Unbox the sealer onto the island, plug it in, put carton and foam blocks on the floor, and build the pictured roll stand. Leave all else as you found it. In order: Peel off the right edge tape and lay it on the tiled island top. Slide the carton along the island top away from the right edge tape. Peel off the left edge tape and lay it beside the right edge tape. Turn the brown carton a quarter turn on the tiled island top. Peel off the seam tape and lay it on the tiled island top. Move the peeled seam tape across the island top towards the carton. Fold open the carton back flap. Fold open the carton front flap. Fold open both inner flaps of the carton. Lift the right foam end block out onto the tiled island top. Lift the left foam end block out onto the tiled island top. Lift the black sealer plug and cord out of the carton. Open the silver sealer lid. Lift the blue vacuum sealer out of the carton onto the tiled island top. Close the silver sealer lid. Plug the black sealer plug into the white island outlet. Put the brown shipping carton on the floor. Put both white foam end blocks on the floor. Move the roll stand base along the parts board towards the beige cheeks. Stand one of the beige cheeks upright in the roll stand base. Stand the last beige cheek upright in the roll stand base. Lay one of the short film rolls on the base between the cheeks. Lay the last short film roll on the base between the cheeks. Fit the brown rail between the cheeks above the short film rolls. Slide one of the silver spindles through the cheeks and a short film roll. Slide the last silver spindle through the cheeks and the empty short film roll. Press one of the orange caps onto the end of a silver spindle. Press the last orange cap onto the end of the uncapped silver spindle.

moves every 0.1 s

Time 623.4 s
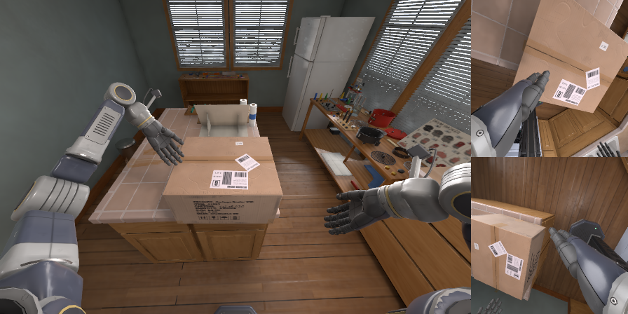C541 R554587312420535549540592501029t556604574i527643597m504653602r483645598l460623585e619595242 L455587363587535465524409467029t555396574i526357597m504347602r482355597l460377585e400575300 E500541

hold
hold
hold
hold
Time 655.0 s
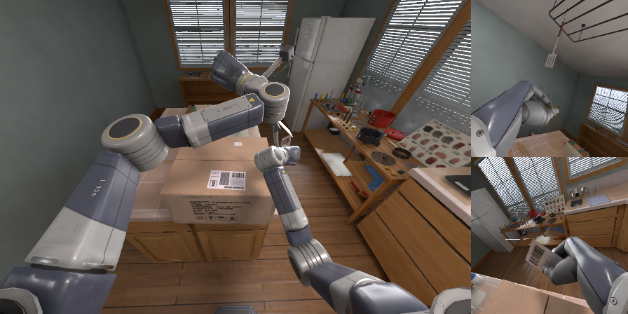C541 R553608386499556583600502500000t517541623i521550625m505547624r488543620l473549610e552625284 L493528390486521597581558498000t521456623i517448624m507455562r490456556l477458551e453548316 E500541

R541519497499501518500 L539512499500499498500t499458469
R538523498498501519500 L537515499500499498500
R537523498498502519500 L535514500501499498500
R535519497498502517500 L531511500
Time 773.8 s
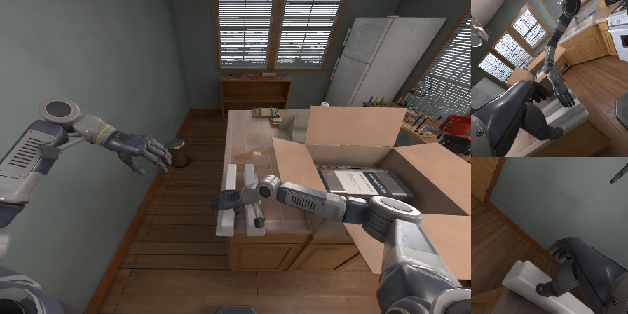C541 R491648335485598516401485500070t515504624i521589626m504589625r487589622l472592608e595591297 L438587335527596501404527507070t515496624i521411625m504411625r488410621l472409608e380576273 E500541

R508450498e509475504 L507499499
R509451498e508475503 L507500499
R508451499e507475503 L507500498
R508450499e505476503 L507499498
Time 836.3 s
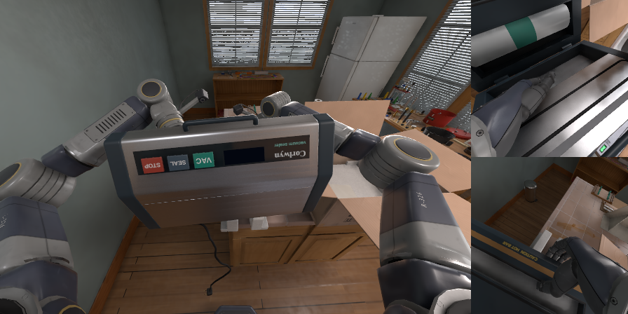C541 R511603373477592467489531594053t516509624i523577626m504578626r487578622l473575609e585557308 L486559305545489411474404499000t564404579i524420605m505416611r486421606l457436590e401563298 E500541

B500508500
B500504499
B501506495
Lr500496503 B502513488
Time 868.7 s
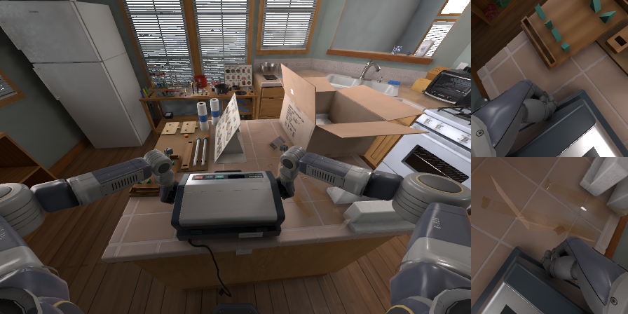C541 R542646359442581506582558506000t534566602i521542563m506540564r490537559l478538555e602572298 L443646354557582511582443502000t534434601i521458563m506460564r490462559l478462554e389569289 E500541

R483505498t500488506 L515505499
R483505498 L515506499
R483506498 L515506499t499511506
R483505498 L515506500
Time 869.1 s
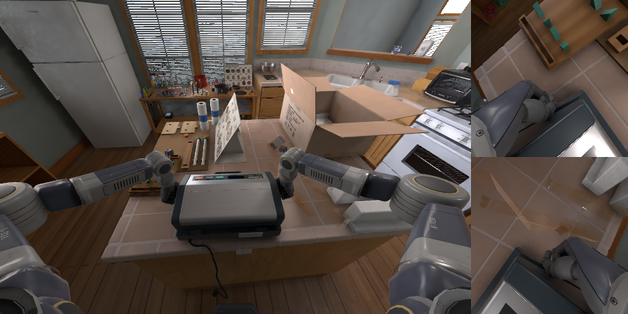C541 R542648359442581506582558506000t534565602i521542563m506540564r490537559l478538555e601573298 L443648354557582511582443502000t534435601i521458563m506460564r490462559l478462554e389570290 E500541

R483505498 L515506500
R483505498 L516505500
R483505499 L516505500
R483505499 L516506500
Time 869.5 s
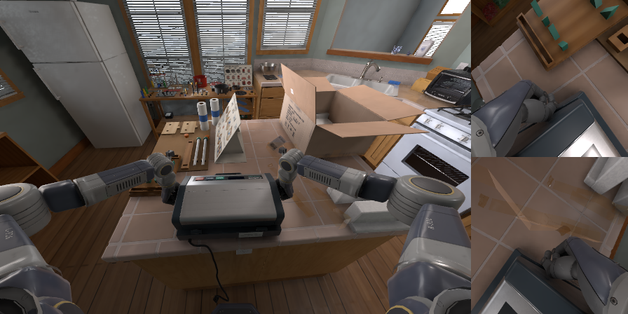C541 R542650360442581506582558506000t534565602i521542563m506540564r490537559l478538555e600574299 L443650355556582512582443501000t534435602i521458563m506460564r490462559l478462554e390571290 E500541

R483505499 L516506500
R483505499 L515506500t500510505
R483504499 L515505500
hold
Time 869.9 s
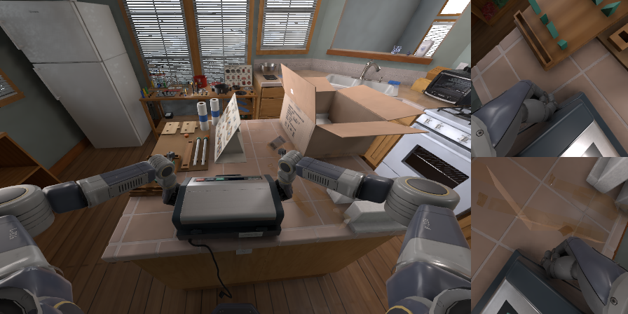C541 R542653361442581506582557506000t534565602i521542563m506540564r490537559l478538555e600576299 L443652356557582512582443501000t534435602i521458563m506460564r490462559l478462554e390572291 E500541

hold
R483500498
Rt501489505 Lt501510505
hold
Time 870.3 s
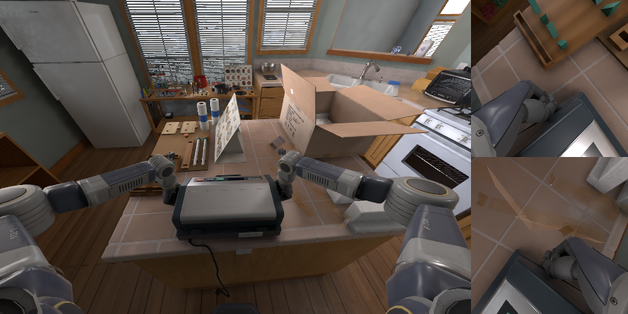C541 R542653361442581506582557506000t534565602i521542563m506540564r490537559l478538555e600576299 L443652356556582512582443501000t534435602i521458563m506460564r490462559l478462554e390572291 E500541

R485500498 L513500499
R491500499e490493509 L508500499t500509505
R498499499t501490505 L500499499t500509505
R508497499t501492504 L490498499
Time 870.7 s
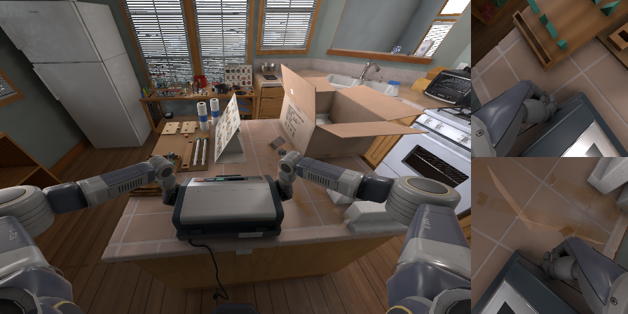C541 R543653360442581506581558507000t534561604i521542563m506540564r490537559l478538555e600575299 L442653356557582511582443500000t534438604i521458563m506460564r490462559l478462554e390573290 E500541

R517490500t501493503 L481491498
R524476500t500502499 L475476497t500496498e492483493
R525464500t500507497 L476464497t500493496e490477490
R523458498t499508496 L478457496t500492496e490477488
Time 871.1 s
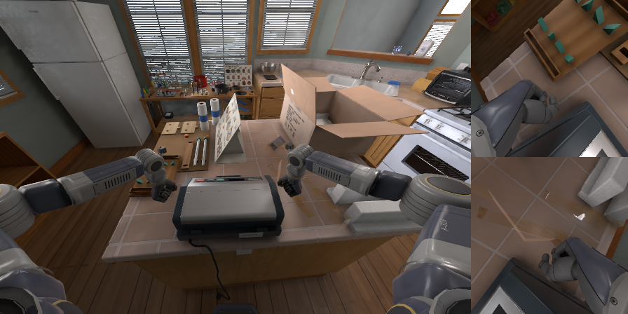C541 R551644361444583505583555508000t535559605i521542563m506540564r490537559l478538555e605570296 L433644355555583510584445499000t534439604i521458563m506460564r490462559l478462554e386566286 E500541

R520455495t499506497e506487497 L481455493e490476486
R516455487e514476486 L485455486e489476481
R512458477t500502499e516471482 L491457477e490477479
R507460470e515476479 L497460469e489478475
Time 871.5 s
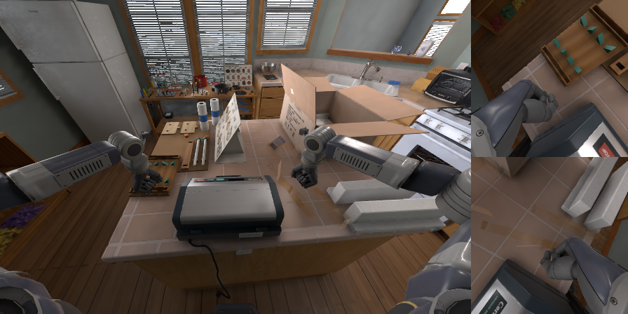C541 R559624356445583505583555509000t534564602i521542563m506540564r490537559l478538555e612558288 L426624349554583510584446499000t535435602i521458563m506460564r490462559l478462554e381555277 E500541

R503463465e514481478 L501464464e491480474
R502465464e512482478 L502465464
R502469467e510486479 L502468468e493493477
R502475474e508494484 L502475475e494503483
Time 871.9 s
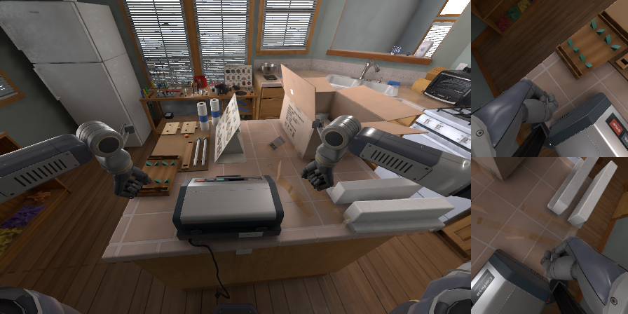C541 R560609341445583505583554509000t534564602i521542563m506540564r490537559l478538555e617550278 L427609335554584510584446499000t535435602i521458563m506460564r490462559l478462554e377548265 E500541

R501483483e505498490 L501483483e496502489
R500492492e501499497 L500492492
hold
hold
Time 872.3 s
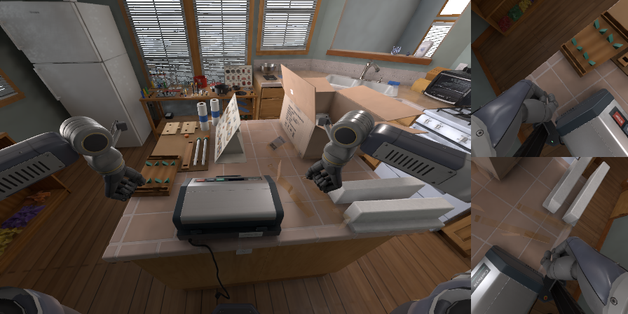C541 R560604337445583505583555508000t534564602i521542563m506540564r490537559l478538555e619550275 L427604330554583510584445499000t535435602i521458563m506460564r490462559l478462554e376548262 E500541

hold
hold
hold
hold
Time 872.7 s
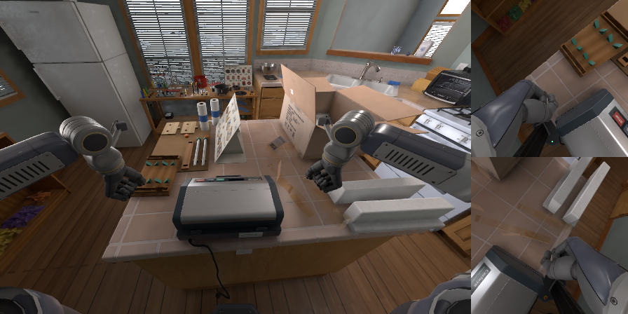C541 R560604337445583505583555508000t534564602i521542563m506540564r490537559l478538555e619550275 L427604330554583510584445499000t535435602i521458563m506460564r490462559l478462554e376548262 E500541

hold
hold
hold
Le500503502
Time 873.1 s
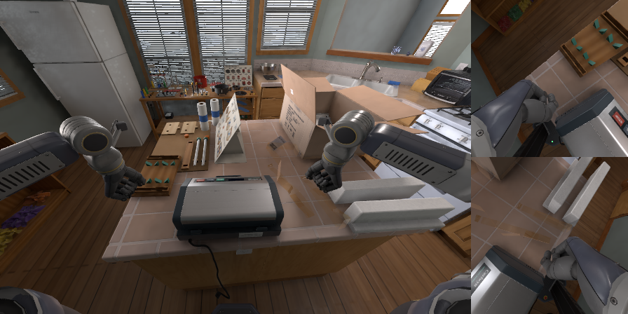C541 R560604337445583505583555508000t534564602i521542563m506540564r490537559l478538555e619550275 L427604330554583510584445499000t535435602i521458563m506460564r490462559l478462554e376548262 E500541

Le499513504
Le498522505
Le499519505
hold
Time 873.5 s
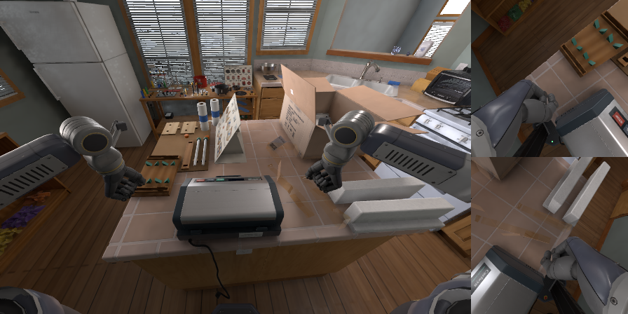C541 R560605337445583505583555509000t534564602i521542563m506540564r490537559l478538555e619550275 L427604330555583510584445499000t535435602i521458563m506460564r490462559l478462554e375556263 E500541

hold
hold
R500499499e500505502
Re500514504
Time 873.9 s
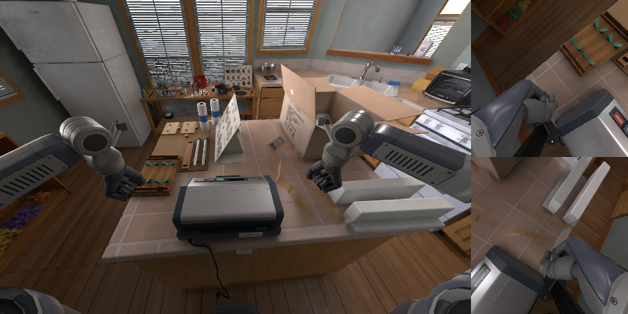C541 R560604337445583505583555509000t534564602i521542563m506540564r490537559l478538555e619551275 L427604330554583510584445499000t535435602i521458563m506460564r490462559l478462554e375556263 E500541

Re500523506
Re500520505
hold
hold
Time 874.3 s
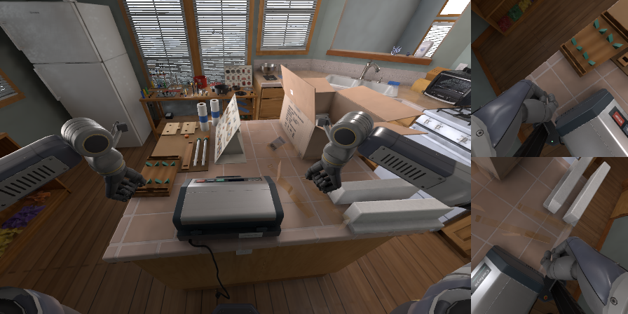C541 R560605337445583505583555509000t534564602i521542563m506540564r490537559l478538555e619558277 L427605330554583510584445499000t535435602i521458563m506460564r490462559l478462554e375556263 E500541

hold
hold
B499499503
B494496510
B488491520
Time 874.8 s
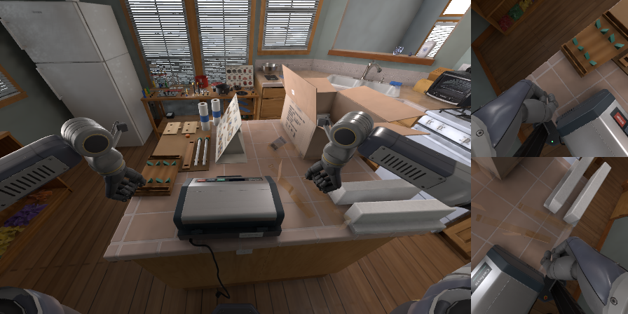C541 R560605337445583505583555508000t534564602i521542563m506540564r490537559l478538555e619558276 L427605330554583510584445499000t535435602i521458563m506460564r490462559l478462554e376556261 E500541

B482487530
B477482540
B471478548
B467475555
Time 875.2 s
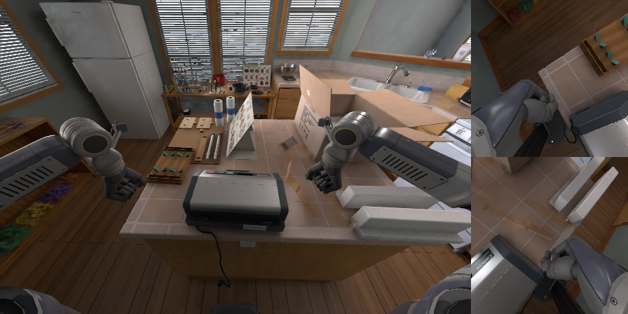C541 R560605336445583505583555509000t534564602i521542563m506540564r490537559l478538555e620558276 L427605330555583510584445499000t535435602i521458563m506460564r490462559l478462554e376556262 E500541

B464472562
B462469568
B459466572
B457465574
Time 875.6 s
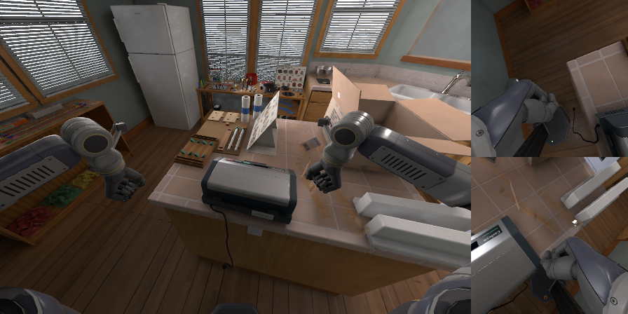C541 R560605337445583505583555508000t534564602i521542563m506540564r490537559l478538555e620558276 L427605330555583510584445499000t535435602i521458563m506460564r490462559l478462554e376556263 E500541

B456464577
B456464578
B456464577
B457465574
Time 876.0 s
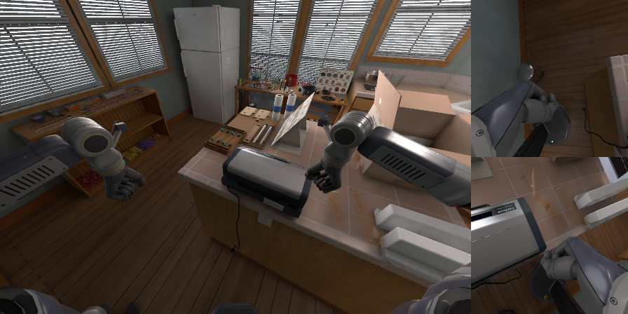C541 R560605337445583505583555509000t534564602i521542563m506540564r490537559l478538555e620558278 L427605330555583510584445499000t535435602i521458563m506460564r490462559l478462554e376556257 E500541

B459467571
B461469567
B464472562
B468475555
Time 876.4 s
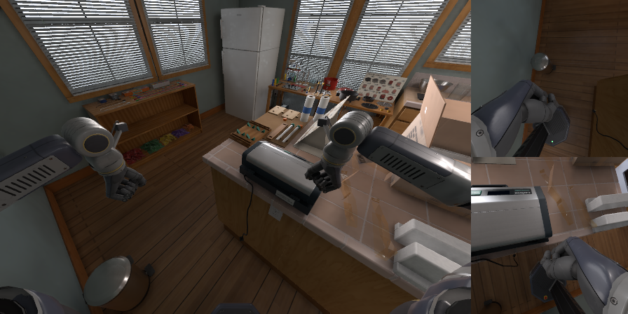C541 R560605337445583505583555509000t534564602i521542563m506540564r490537559l478538555e619558278 L427605331555583510584445499000t535435602i521458563m506460564r490462559l478462554e375556264 E500541

B473479547
B478483538
B483487529
B488491520
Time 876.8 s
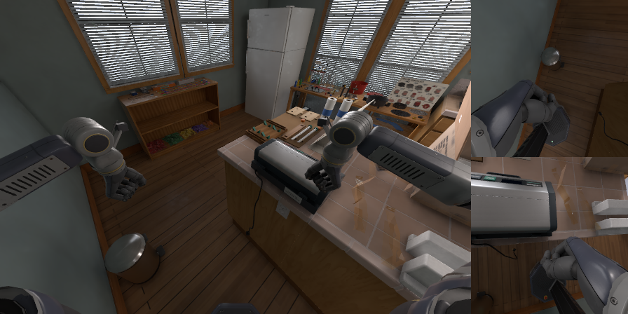C541 R560605337445583505583555509000t534564602i521542563m506540564r490537559l478538555e619558278 L427605331554583510584445499000t535435602i521458563m506460564r490462559l478462554e375556264 E500541

B494496510
hold
hold
Li500501501
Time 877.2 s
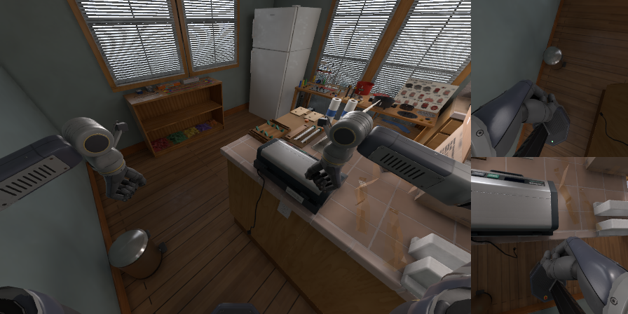C541 R560605337445583505583555508000t534564602i521542563m506540564r490537559l478538555e619558277 L427605331554583510584445499000t535435602i521458563m506460564r490462559l478462554e375556264 E500541

Lt499506506i499506514m500501505
Lt496526518i500498543m499501524r500500501
Lt491552523i502465559m500471554r500500502l501500502
Lt486561514i508434544m501446552r500499505l501499503
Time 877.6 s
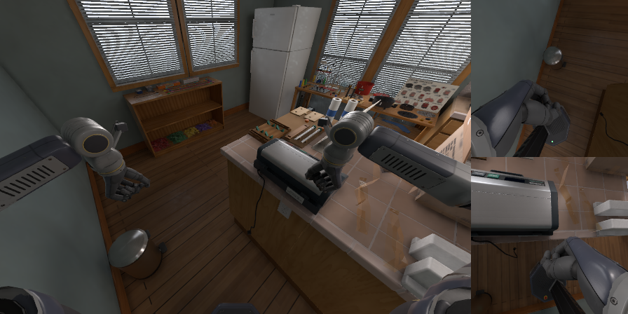C541 R560605337445583505583555509000t534564602i521542563m506540564r490537559l478538555e619558277 L427605330554583510584445499000t531462622i521455610m505458595r490462560l478462555e375556263 E500541

Lt486549502i504444516m501437530l501500502
Lt489527496i499472498m501463506l501500502
Lt494511497i498489497m500482500r500499502
hold
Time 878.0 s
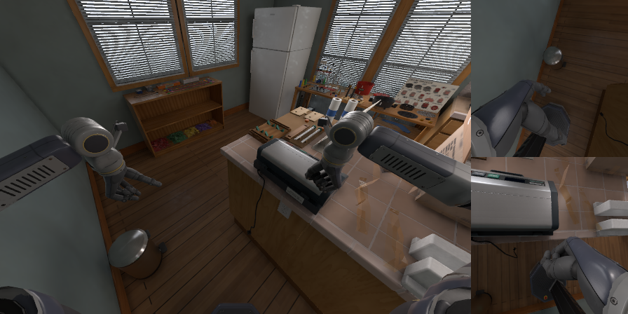C541 R560605337445583505583555508000t534564602i521542563m506540564r490537559l478538555e619558277 L427605330554583510584445499096t516511624i524397625m506397625r490461564l479462558e375556263 E500541

Lm500497500l500499501
Rt500499502i500497505m500500501 Lr500499501
Rt498486512i499493527m500498513r500498505l500499501 Ll500499501
Rt493460523i501515554m499513543r500500530l502494513
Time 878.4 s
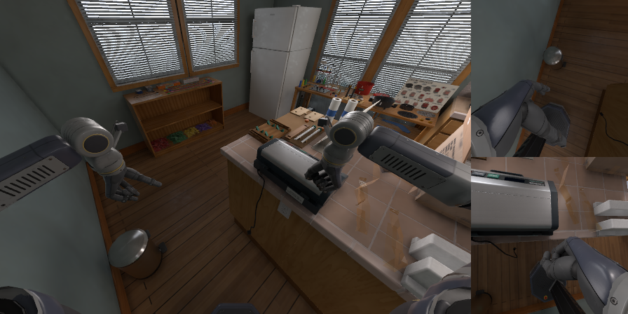C541 R560605337445583505583555509000t534560607i520537572m506539568r490536560l478537555e619558277 L427605330554583510584445499096t515512623i524394624m506394625r490460566l479461559e375556263 E500541

Rt486438519i502556555m499547557r498525556l499508542
Rt484443507i503563533m499558542r497562553l495545551
Rt487463497i499545504m499546515r498561529l492567531
Ri499519496m500525501r500537505l496552504
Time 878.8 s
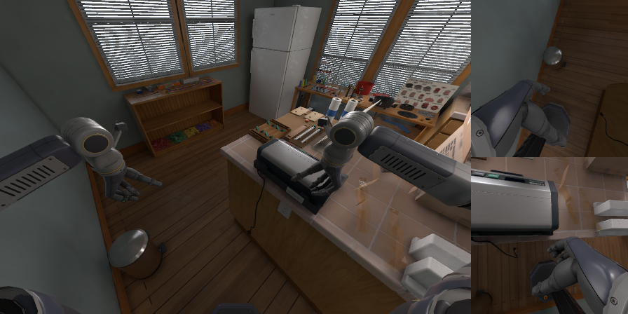C541 R560605337445583505583555509086t518494625i522598627m504593626r487588624l474577610e619558277 L427605330554583510584445499096t515512623i524394624m506394625r490460566l479461559e375556263 E500541

Rt497494498m500513500r500517498l499523494
Rm500507500r500510498l500511495
hold
hold
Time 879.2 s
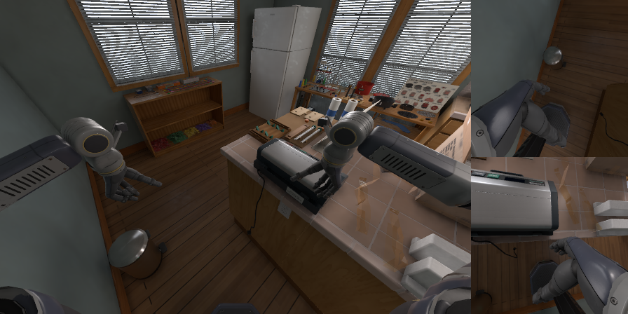C541 R560605337445583505583555509096t515488623i521605624m504606625r488606621l472605602e619558277 L427605330554583510584445499096t515512623i524394624m506394625r490460566l479461559e375556263 E500541

Rr500501500
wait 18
R501496501504491497500 L506502500502507500500t500494501i500506501m500507500
R501493503508481494500 L513505501505514500500t500489501i500512501m500512500
R501492503509478493500 L518508503507519499500t500488501i500513501m500512500
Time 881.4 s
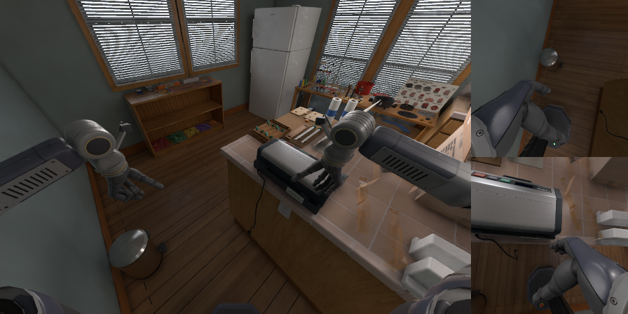C541 R560604338448585502583550524096t515488623i521605624m504606625r488607621l472605602e620558276 L430606331555583507583446489090t515506624i524402626m506401625r490460566l479461559e375558263 E500541

R501492503509478493500 L521509503507523499500t500488500i500511500m500512500
R501492503509479494500e503495493 L522509503508524500500t500488500i500511500m500512500e500511505
R502492503509479494500e504495491 L523509503509524500500t500488500i500511500m500512500e501509505
R502492502509479493500 L523509503509524501500t500493500i500502500m500503500
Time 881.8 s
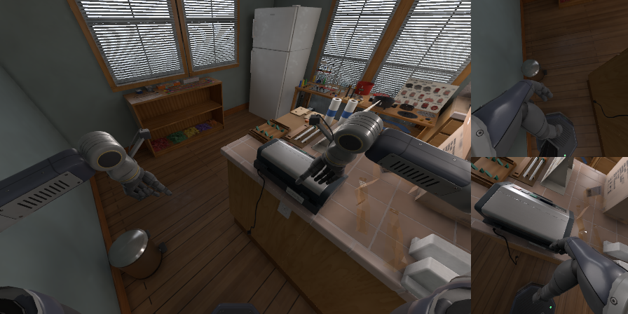C541 R561601339457590498574536556096t515488623i521605624m504606625r488607621l472605602e621556273 L440611332557582496572448453059t515490624i524417626m506417625r490460566l479461559e376563265 E500541

R501492502509479494500 L523509503509524501500t501475496i499511499m500511498r500500498l500500498
R501492502509478494500 L523509503509523502500t499500500i500501500m500501500r500500501l500500501
R502492501509478493500 L523509503509523502500t501482496i499513498m500512498r500500499l500500499
R503491500509479493500e505503485 L523509503510523503500t500509501i501498500m500498501r500500501l500500501e505508509
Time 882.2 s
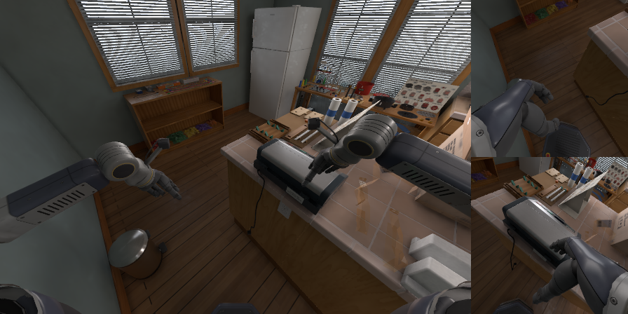C541 R562598341466594498556522580096t515488623i521605624m504606625r488607621l472605602e623557268 L449615334552585488553457427042t515479624i523422625m506422625r490460566l479461559e377569268 E500541

R503491499509479494500e506503483 L524509503511523503500t500508501e505506510
R503493496509478494500e506506481 L524509503511522504500e505507511
R503494495509478494500 L524509503511522505500i500498500e506507513
R503495493509479494500 L524509502511522505500e506504513
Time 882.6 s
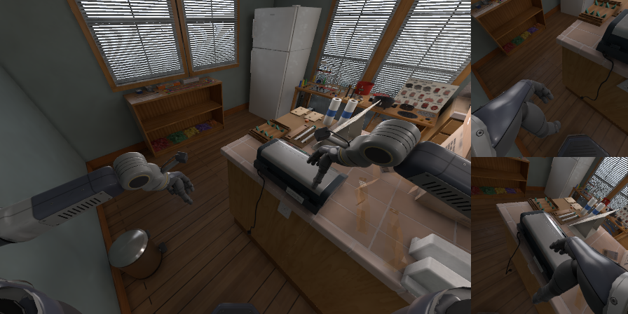C541 R564595340476597501528505596096t515488623i521605624m504606625r488607621l472605602e626560259 L459619335542590485525473407048t515485624i524421625m506421625r490460566l478461559e379571273 E500541

R504497490509479493500 L524509502511522505500
R504499487509478493500 L524509502512521506500
R504501485509478494500 L525509501513521506500
R504504481509478494500e501522467 L525509501513521506500
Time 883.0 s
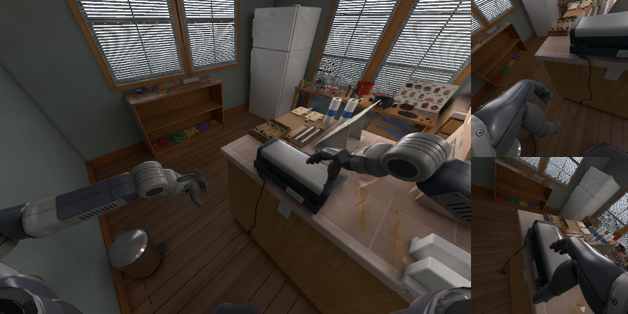C541 R566594335486598510490489599096t515488623i521605624m504606625r488607621l472605602e627568248 L471624337527596491489493401049t515485624i524421625m506421625r490460566l478461560e383573280 E500541

R505507477509479493500e498521464 L524509501513520507500
R506510472509479493500e494526458 L524509501513520508500
R505513469509479493500 L524510501513519508500
R504514470507481494500 L520509501512516507500
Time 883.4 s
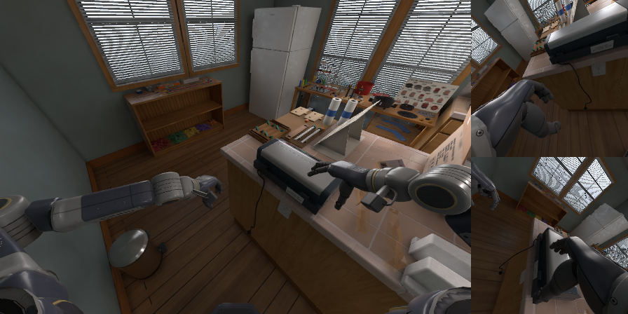C541 R568599324491598520458478588096t515488623i521605624m504606625r488607621l472605602e624580229 L481629339515599503459509409049t515485624i524421625m506421625r490460566l478461560e388575287 E500541

R504513472506484495500 L516507500510513506500
R503512474505486496500e476544476 L515506500509512505500e510500512
R502511477504488496500e465568496 L515506500509512505500
R502510481503491497500e458571511 L515506501510512506500
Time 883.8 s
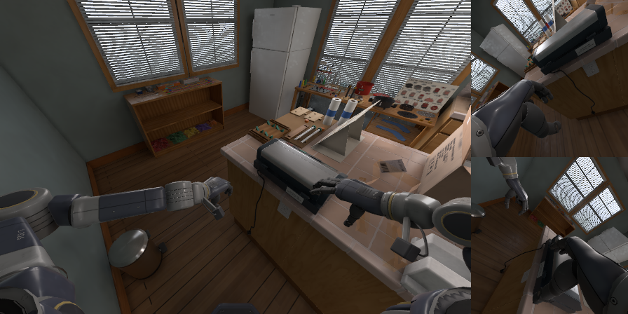C541 R570604314492596527439474575096t515488623i521605624m504606625r488607621l472605602e612601220 L488632340508598516440517422049t515485624i524421625m506421625r490460566l478461560e392576293 E500541

R502509484502493497500e459557515 L515507501510512506500
R502506489501495498500e474532512 L518508500511514507500
R501502495500498499500 L522510500514516509500
L524510500515517510500
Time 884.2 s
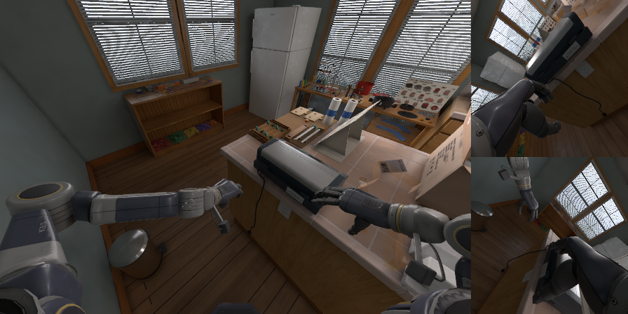C541 R571606309492595529433474569096t515488623i521605624m504606625r488607621l472605602e600617223 L497636341501594533423522440049t515485624i524421625m506421625r490460566l478461560e399578298 E500541

L524511500516517510500
L523511500516517510500
R499500499 L523511500516516510500
L522511500517516510500e521505512
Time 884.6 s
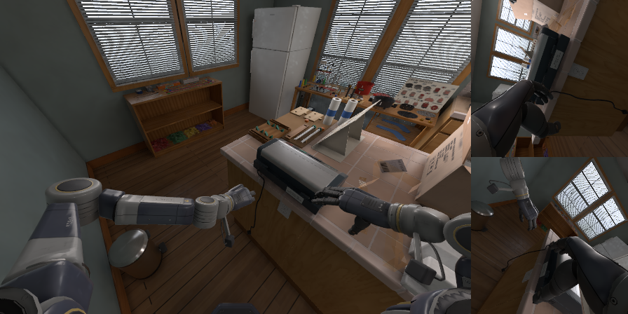C541 R571607309492596529433474569096t515488623i521605624m504606625r488607621l472605602e600617223 L507641342498584555407519468049t515485624i524421625m506421625r490460566l478461560e408581304 E500541

L522511500517516511500
L522511501517515511500
L522512501517515510500
L519510500515514509500
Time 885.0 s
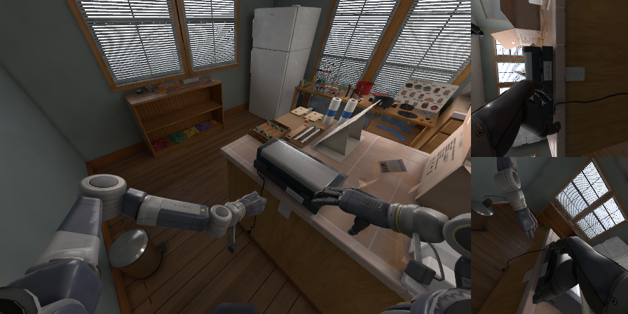C541 R571607309493596529433474569096t515488623i521605624m504606625r488607621l472605602e600617223 L518645344501566575400508495049t515485624i524421625m506421625r490460566l478461560e418584309 E500541

L514508500512511507500
L508505500507506504500
hold
hold
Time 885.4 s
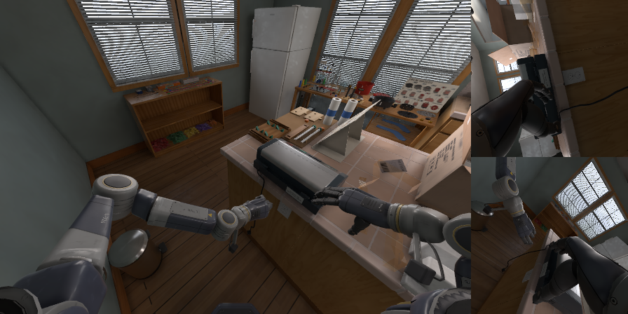C541 R571607309492596529433474569096t515488623i521605624m504606625r488607621l472605602e600617223 L522648345505557582400500506049t515485624i524421625m506421625r490460566l478461560e422585310 E500541

hold
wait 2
R498499499 L498499500
hold
hold
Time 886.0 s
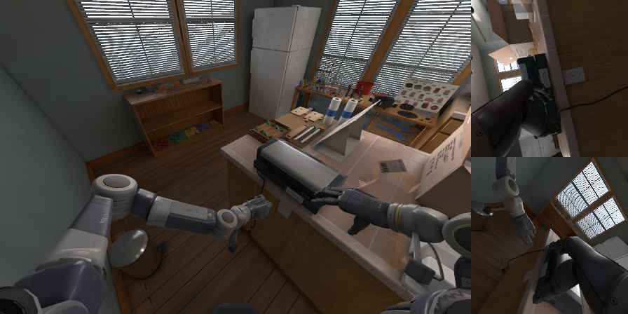C541 R570607309492596529433474569096t515488623i521605624m504606625r488607621l472605602e600617223 L522647345505557582400500506049t515485624i524421625m506421625r490460566l478461560e422585310 E500541

hold
R499500498 L499500499
R499502498 L499502499
R499504499e501505501 L499505499e502502502
R499508499e503509502 L499508499e502505502
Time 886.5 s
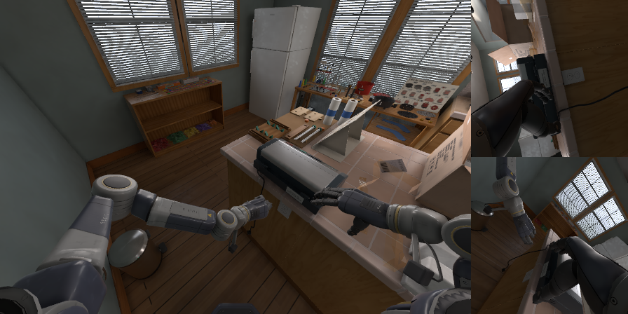C541 R570607309492596529433474569096t515488623i521605624m504606625r488607621l472605602e599618223 L522648345505557582400500506049t515485624i524421625m506421625r490460566l478461560e422585310 E500541

R499511499e502512501 L500510499e500511501
R499513499e501514501 L500513499e500514500
R499516499e501517501 L499516499e500517500
R499520499e500520500 L499520499e500520500
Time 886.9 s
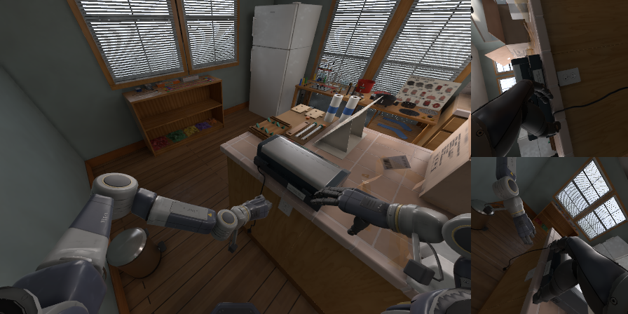C541 R570607309492596529433474569096t515488623i521605624m504606625r488607621l472605602e600617223 L522648345505557582400500506049t515485624i524421625m506421625r490460566l478461560e422584310 E500541

R499523499e498522500 L499522499e500523499
R499525499e495524499 L499525499e500525498
R499521498e498522500 L499522499e500522499
R500519498e501520501 L499519499e500520500
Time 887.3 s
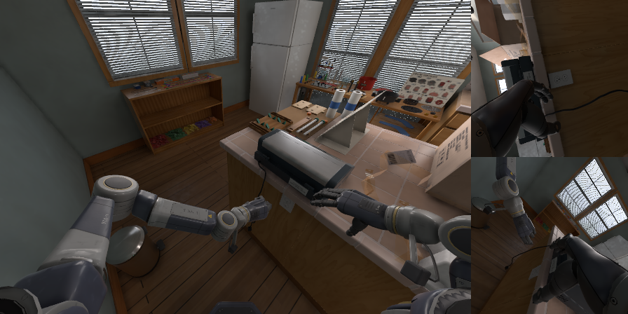C541 R570608309492596529433474569096t515488623i521605624m504606625r488607621l472605602e598618223 L522649345505557582400500506049t515485624i524421625m506421625r490460566l478461560e422586310 E500541

R500520499e501520501 L499520499e500521500
R499520499e500520501 L500520499e500521500
R499519499e500520501 L499519500e500520500
R499520499e500520500 L499519500e500520500
